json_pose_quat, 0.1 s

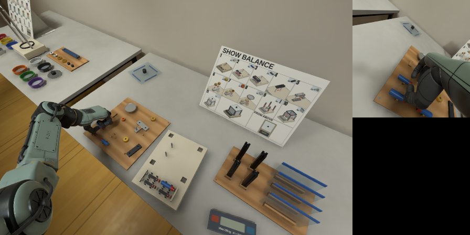R 320 642 19, 0 -1 -100, 96 29 0, 11, tips 22 35 128, 23 78 131, 8 53 90, -13 48 80. Base. Camera 347 68 661, 34 50 -79, 80 -60 -3
{"arm": {"position": [0.320, 0.642, 0.019], "rotation": [0.002, 0.598, 0.802, -0.002], "gripper": 0.011, "thumb": [0.022, 0.035, 0.128], "index": [0.023, 0.078, 0.131], "middle": [0.008, 0.053, 0.090], "ring": [-0.013, 0.048, 0.080]}, "base": [0.000, 0.000, 0.000]}

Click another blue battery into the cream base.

{"arm": {"position": [0.321, 0.642, 0.013], "rotation": [0.002, 0.598, 0.802, -0.001], "thumb": [0.022, 0.035, 0.129], "index": [0.023, 0.077, 0.131]}}
